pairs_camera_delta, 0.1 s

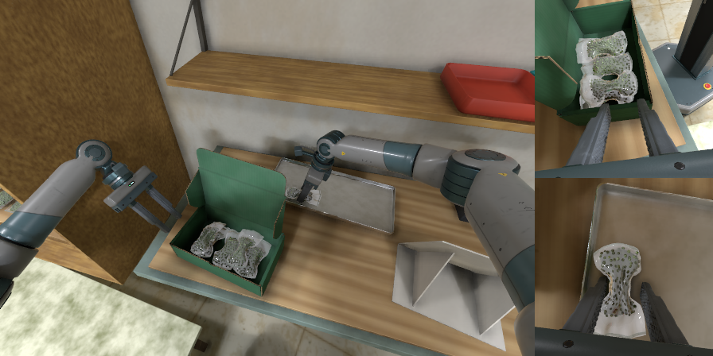R 134 59 897, -22 61 76, 37 -67 64, 49. L -280 128 689, 59 71 38, -40 67 -63, 40. Base. Head 0 46. Camera 1538, 0 -69 -72

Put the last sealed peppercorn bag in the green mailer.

R: position x=-2 y=+1 z=+2 grip=-3 | L: position x=+0 y=+0 z=+1 | base forward=+0 left=+0 turn_left=+0.0
